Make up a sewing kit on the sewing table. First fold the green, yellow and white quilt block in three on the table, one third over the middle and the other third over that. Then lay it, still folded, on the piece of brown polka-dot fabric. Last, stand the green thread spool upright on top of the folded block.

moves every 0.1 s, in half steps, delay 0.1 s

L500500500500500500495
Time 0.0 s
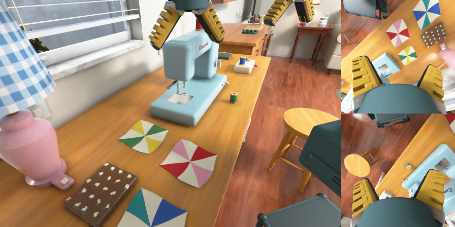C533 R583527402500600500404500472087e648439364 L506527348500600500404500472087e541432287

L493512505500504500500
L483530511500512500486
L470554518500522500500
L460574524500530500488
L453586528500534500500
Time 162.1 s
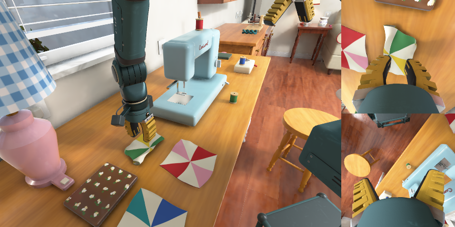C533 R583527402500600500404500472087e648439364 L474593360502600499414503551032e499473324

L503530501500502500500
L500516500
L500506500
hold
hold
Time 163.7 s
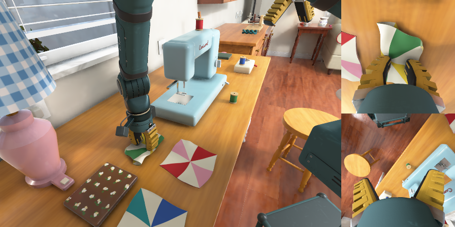C533 R583527402500600500404500472087e648439364 L475601361502600498415503552032e497479327

hold
L500502500
L500504500500500500490
L500504500500500500490
L500504500500500500490
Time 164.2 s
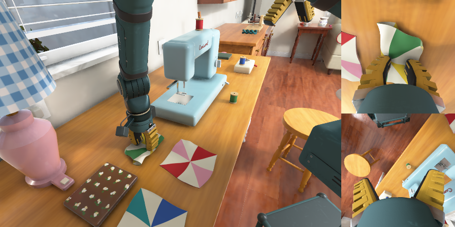C533 R583527402500600500404500472087e648439364 L474601361502600498415503552032e497479327

hold
L502504499499500498490
L502502499499500498490
L502504499499500498490
L502504499500500500490
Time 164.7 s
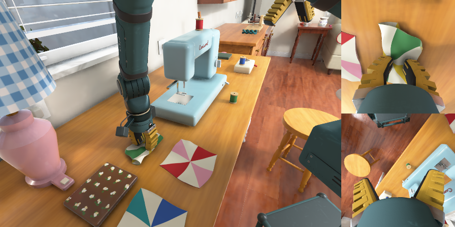C533 R583527402500600500404500472087e648439364 L474601361502600498415503552024e497479327

L500502500500500500492
L500502500500500500492
L500502500500500500495
hold
hold
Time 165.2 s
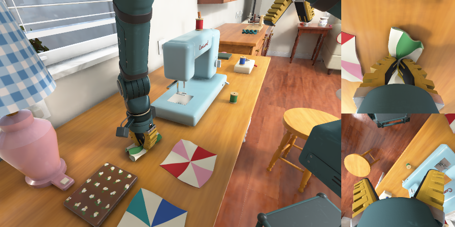C533 R583527402500600500404500472087e648439364 L475602361502600498415503552003e497479327

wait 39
L500502500
hold
hold
hold
L500500500499498498500
L498494501
L500486500495500493500
L502480499491500486500
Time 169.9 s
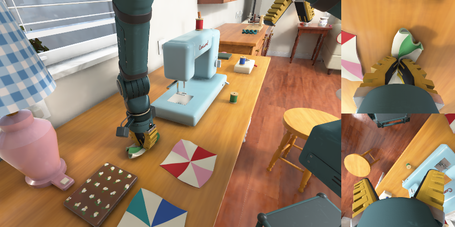C533 R583527402500600500404500472087e648439364 L475601361503600498414504551002e497479327

L503476497488500479500
L505474496484500474500
L509474495482500468500
L511476496480500465500
L511482494478500464500
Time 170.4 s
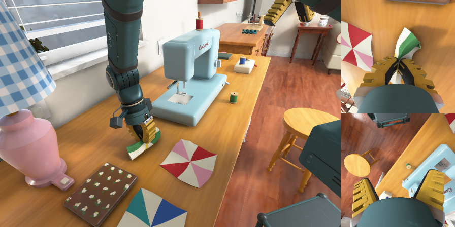C533 R583527402500600500404500472087e648439364 L476595360522597486417526550002e495481324

L511488494478500465500
L512492493478500465500
L511494494479500467500
L509498495479500467500
L507502497482500470500
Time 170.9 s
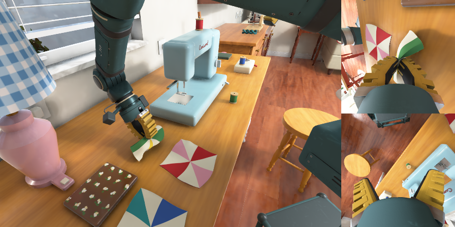C533 R583527402500600500404500472087e648439364 L479592358550581469431559541002e491492327

L505504496486500475500
L503504497489500483500
L502502499494500489500
hold
hold
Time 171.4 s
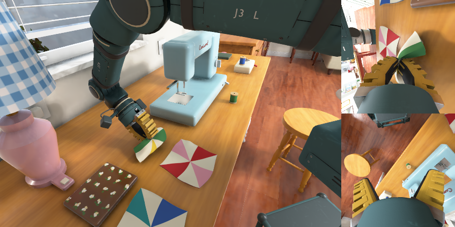C533 R583527402500600500404500472087e648439364 L480592358565566461444575534002e490503330

hold
hold
hold
hold
hold
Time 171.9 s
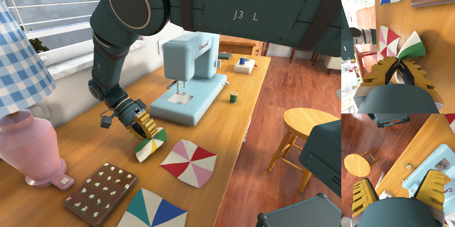C533 R583527402500600500404500472087e648439364 L480592358565565461444576534002e490504330

hold
hold
hold
hold
hold
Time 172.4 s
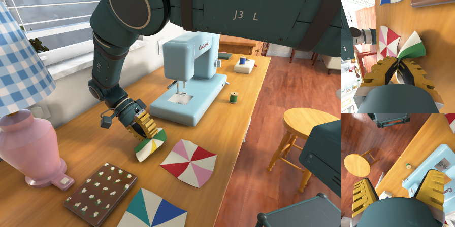C533 R583527402500600500404500472087e648439364 L480592358565565461444576534002e490504330

hold
hold
hold
hold
hold
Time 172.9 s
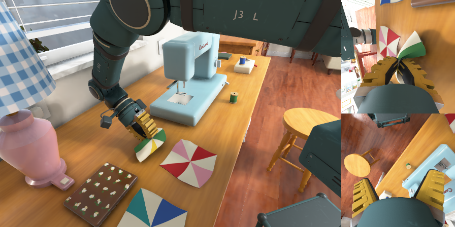C533 R583527402500600500404500472087e648439364 L480592358565565461444576534002e490504330

hold
hold
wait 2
L499504498497500499500
L497510499
L494514502
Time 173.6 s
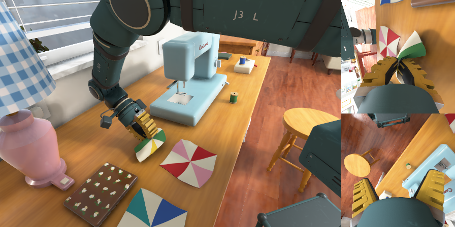C533 R583527402500600500404500472087e648439364 L480592358565565461444576533002e490504330

L489516506
L485516510
L481516512
L480512514
L480512514
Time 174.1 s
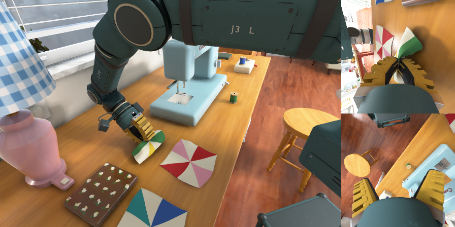C533 R583527402500600500404500472087e648439364 L477596359565565461444576533002e490511332

L477510513
L477508513
L481506512
L485504510
hold
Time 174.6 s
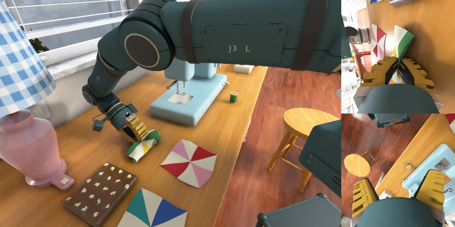C533 R583527402500600500404500472087e648439364 L471598363565565461444576533002e492520336

L496500501
hold
hold
hold
hold
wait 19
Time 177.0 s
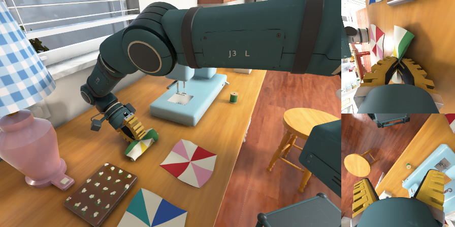C533 R583527402500600500404500472087e648439364 L470599364565565461444576533002e492522336

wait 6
L500496500499500498515
L501492502499500498519
L501490502
L499492503
L491494505501500504500
L485496510505500507500
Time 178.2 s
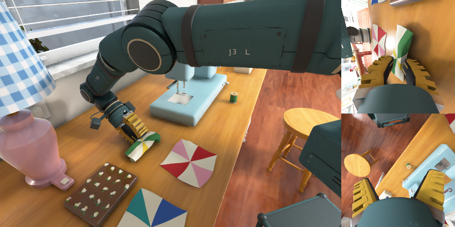C533 R583527402500600500404500472087e648439364 L470597364566564460445577533022e492521336

L483494511507500512500
L485490510510500515500
L488480509512500521500
L497472508516500526504
L511466507518502532500
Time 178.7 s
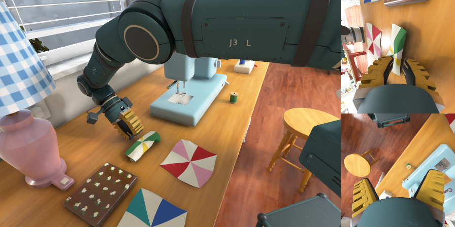C533 R583527402500600500404500472087e648439364 L466595366558574465437567538022e492514335

L520464503522500535508
L530468499522500535500
L533474498522500535505
L535484497522500535500
L535490495522500535503
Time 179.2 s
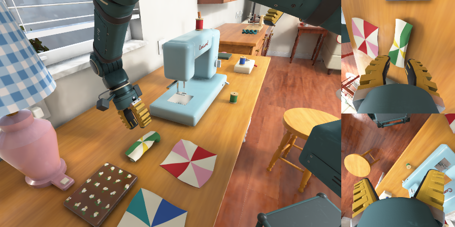C533 R583527402500600500404500472087e648439364 L472587367532592480421538548036e495485328

L530498495522500535500
L525502497518500532500
L516504498516500524500
L509502501511500517500
L504502499506500511500
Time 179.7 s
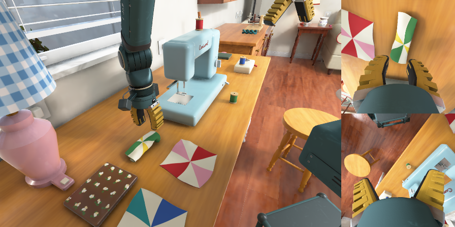C533 R583527402500600500404500472087e648439364 L479586366505600497414506551040e502469325

L503500501
hold
hold
L497520503500500500528
L493540505502500499535
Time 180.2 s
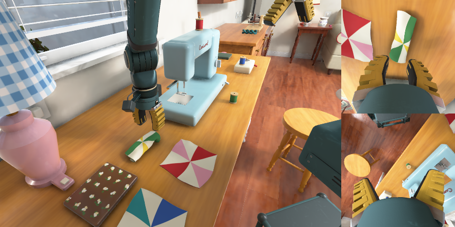C533 R583527402500600500404500472087e648439364 L479586366500600500414500551040e504467326

L493554505
L495556504500500500529
L498550501
L500542500
L499524498
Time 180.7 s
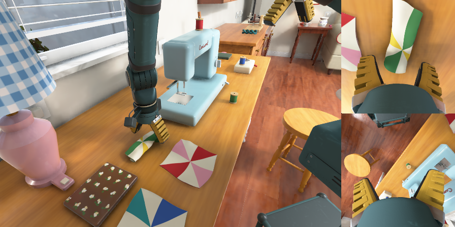C533 R583527402500600500404500472087e648439364 L478600367500600500414500552075e500477331

hold
L500500500
L500500500500500500471
hold
L500500500
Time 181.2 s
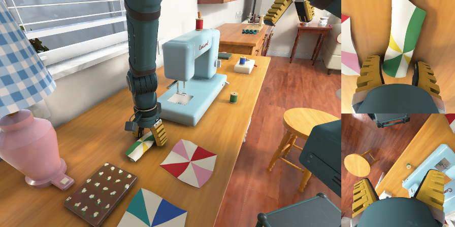C533 R583527402500600500404500472087e648439364 L478602367500600500414500551052e499479332

hold
L501500502500500500478
L500500500
hold
L500500500500500500497
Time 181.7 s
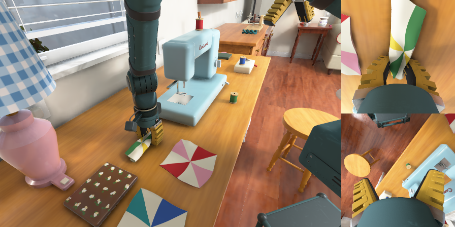C533 R583527402500600500404500472087e648439364 L478602367500600500414500551027e499479332

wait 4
L500500500500500500534
L500496500500500500535
L500478500
L499458498
L496446495
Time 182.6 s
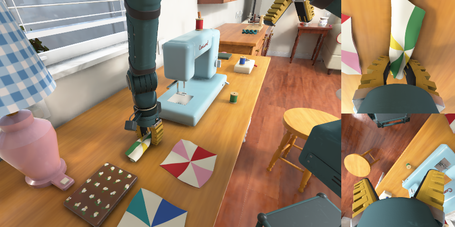C533 R583527402500600500404500472087e648439364 L478600367500600500414500551026e500478331

L492446486500500500520
L482460470
L470476456
L469488452
L474492459
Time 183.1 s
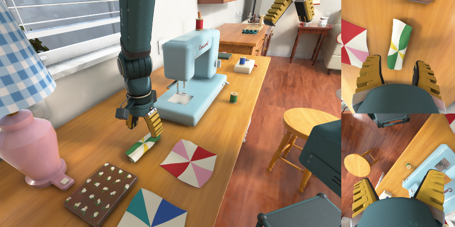C533 R583527402500600500404500472087e648439364 L475589361500600500414500552063e501469323

L484496476
hold
hold
hold
L496516491
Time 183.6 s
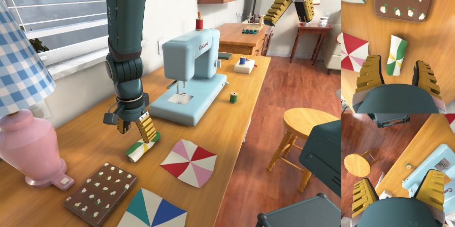C533 R583527402500600500404500472087e648439364 L471588356500600500414500551063e500469319

L492534484500500500496
L491550482
L493552488
L498548494
L499536498
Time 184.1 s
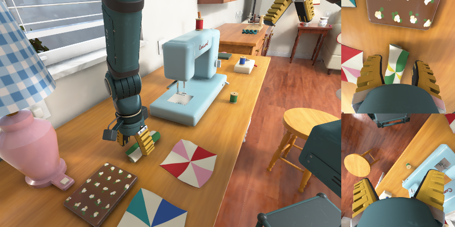C533 R583527402500600500404500472087e648439364 L469598353500600500414500552061e496475320

L500520500
L500508500
hold
L500500500500500500460
hold
hold
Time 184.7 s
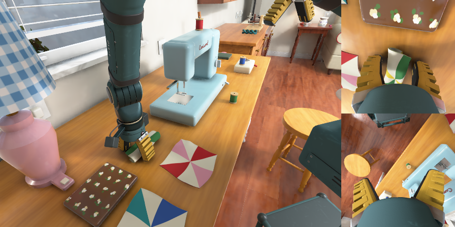C533 R583527402500600500404500472087e648439364 L469602352500600500414500551061e495479321

hold
hold
hold
L500500500500500500497
hold
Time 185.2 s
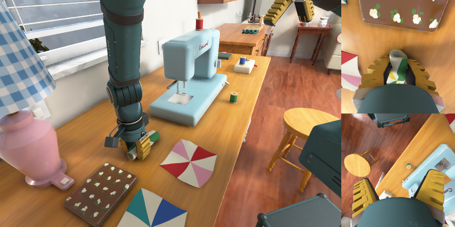C533 R583527402500600500404500472087e648439364 L469602352500600500414500551021e495479321

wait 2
L499490496
L494480489500498500500
L486474480500496500500
L480476469500494500500
L474484460500494500500
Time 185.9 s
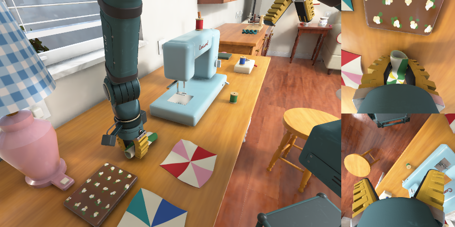C533 R583527402500600500404500472087e648439364 L468598350500600500414500550021e495476319

L473492452499494498500
L472498449499494498500
L471500447500494500500
L472500449501494502500
L474502448500494500500
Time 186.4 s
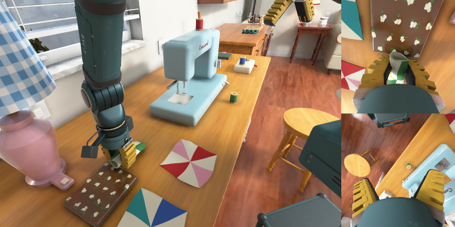C533 R583527402500600500404500472087e648439364 L461596338501600500411501545021e494475310

L474502448500494500500
L475504445
L474502443500496500500
L478504446500496500500
L477504451500496500500
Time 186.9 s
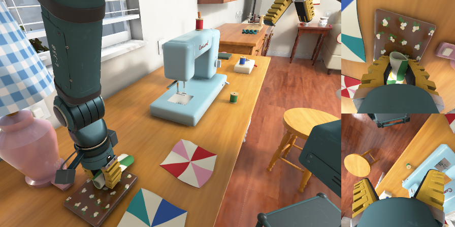C533 R583527402500600500404500472087e648439364 L454597324500600500409500541021e492476300

L482504458500496500500
L485506465
L491506476
L493504488
hold
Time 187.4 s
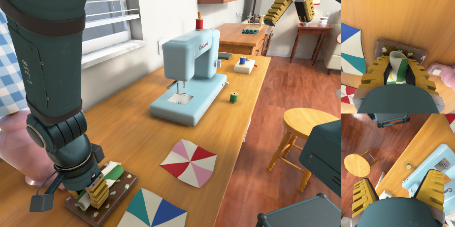C533 R583527402500600500404500472087e648439364 L450598314500600500408500539021e490478294

L500500500
hold
L500500500500500500511
hold
L500502500501500502535
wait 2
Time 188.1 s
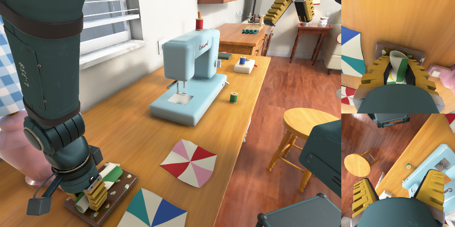C533 R583527402500600500404500472087e648439364 L450598313500600500408500539022e490478294

hold
L500496500
L500478500
L501460502500500500503
L501446504
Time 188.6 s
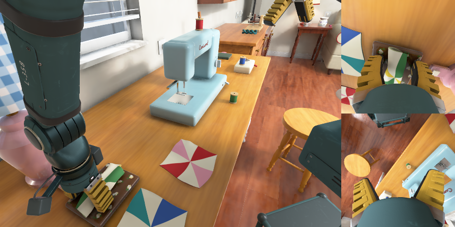C533 R583527402500600500404500472087e648439364 L450597313499600500408499539057e491477293

L505444509499500498505
L512456525
L519472544
L521486550
L518490542
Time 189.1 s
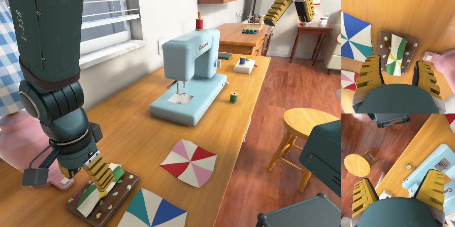C533 R583527402500600500404500472087e648439364 L452585318500600500408500539064e496468295

L511494524
hold
hold
hold
L507512512502502499503
L515522522502504499506
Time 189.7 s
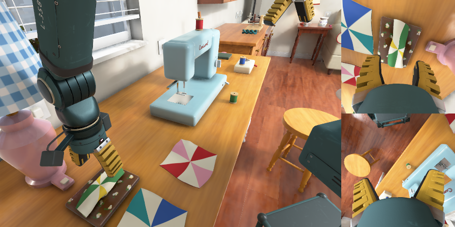C533 R583527402500600500404500472087e648439364 L455584324500600500408500539064e497467298

L518532530500506500500
L517534528501506502500
L515542522
L506544511500500500497
L501542504
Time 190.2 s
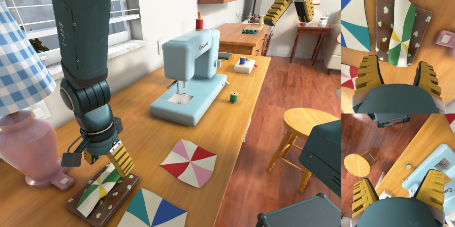C533 R583527402500600500404500472087e648439364 L458592330500600501410499543071e494471303

L501532502
L502516499500500500482
hold
L500498500
L500498500501500502470
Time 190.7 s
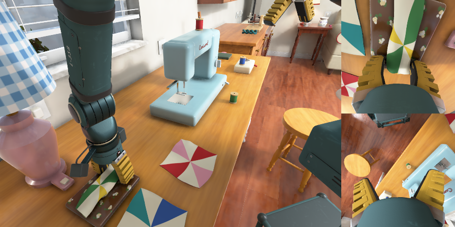C533 R583527402500600500404500472087e648439364 L459599331500600501409500542052e492476305

L500498500
hold
hold
hold
hold
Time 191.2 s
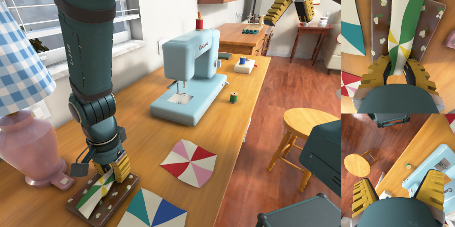C533 R583527402500600500404500472087e648439364 L459598331500600501409499542024e492476305

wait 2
L500498500497500499511
L500496500497502499534
hold
L500500500500500500500
hold
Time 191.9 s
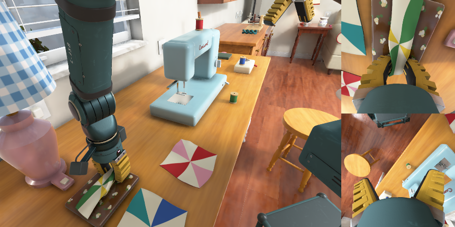C533 R583527402500600500404500472087e648439364 L459598331500600500410500543035e492476305

hold
hold
L500496500
L500480500
L500460500500500500503
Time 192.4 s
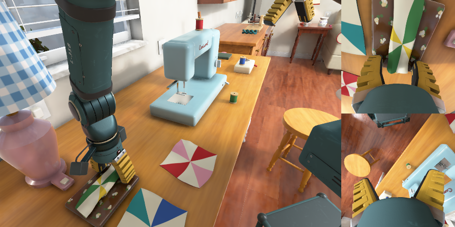C533 R583527402500600500404500472087e648439364 L459598331500600500410500543059e492476305

L503442503
L508436505
L518442513
L525458516
L518478513
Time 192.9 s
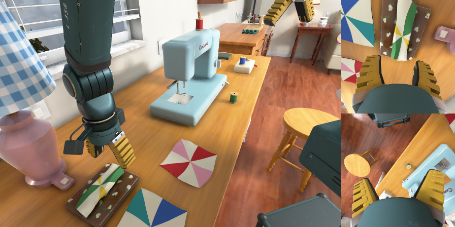C533 R583527402500600500404500472087e648439364 L461584332500600500410500543063e498465303

hold
hold
L500500500
L503498503
R504500500 L520496514500494500500
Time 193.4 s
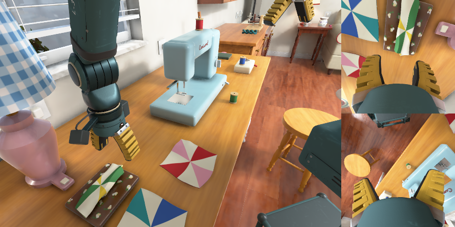C533 R583527402500600500404500472087e648439364 L463581333500600500410500543063e500463303

R510500498 L541496525500490500500
R519500499 L564492540500484500500
R527500498 L579488549500482500500
R533500498 L590488558500480500500e532474539
R540500498 L592488557500478500500
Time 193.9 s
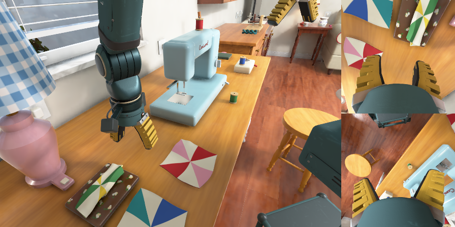C533 R587527402500600500404500472087e651438363 L475580341500600500406500533063e505458309

R544500496 L590488558500478500500
R548500497 L592488557500478500500
R550500496 L593490559499478498500
R550500496 L591490560499476498500
R550500496 L590492564500476500500
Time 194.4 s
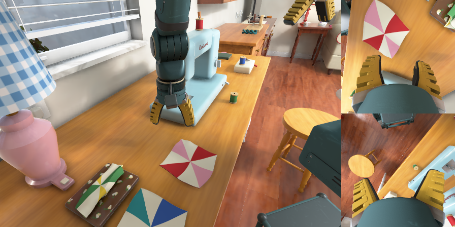C533 R598527401500600500404500472087e659435359 L499577357500600500401500514063e515452322

R551500498 L589492567500478500500
R548500497 L587494567500478500500
R542500497 L584498571500478500500
R535498497 L581500572500478500500
R532500499 L582500576502478499500
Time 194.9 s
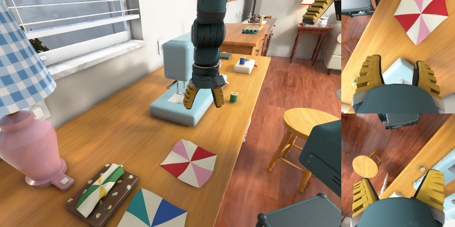C533 R611527400500600500404500472087e667434355 L522575374500600500400500493063e528450337

R523500500 L580500575502478499500
R516500498 L580502577500478500500
L575504579500478500500
L572504584500478500500
L567506588502482499500
